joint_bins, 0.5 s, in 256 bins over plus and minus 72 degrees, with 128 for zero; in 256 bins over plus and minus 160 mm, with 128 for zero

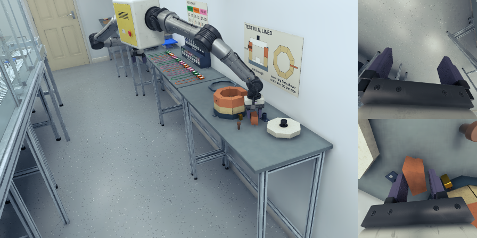R joints 16 84 -71 65 114 -39 -85, 236 -741 897, 0 0 -100, -80 61 0, 44. L joints -52 44 32 121 52 -81 31, 170 522 952, 0 0 -100, 50 -87 0, 94. Torso joints 517. Base. Camera -732 -1691 1636, 42 77 -48, 84 -53 -12

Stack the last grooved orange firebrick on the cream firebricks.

128 127 128 127 128 128 128 61 128 128 128 128 128 128 128 255 128 128 128 128
